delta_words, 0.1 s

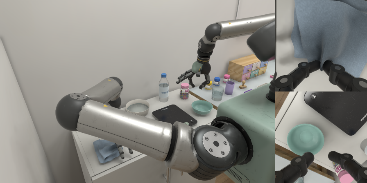R 292 516 960, -7 99 12, -93 -10 34, 21, tips 0 -20 145, 23 102 129, 0 19 146, -23 102 129. L -130 672 713, 0 100 1, -57 0 82, 0, tips 0 11 145, 23 -79 145, 0 -7 147, -23 -78 145. Camera 1510, -3 49 87, 100 5 0

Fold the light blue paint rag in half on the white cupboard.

R right 0 close 1t500500500i500500500m500499500r500500500 L left 1 up 3 near 3 close 1t500490496i500501500m500515493r500500500
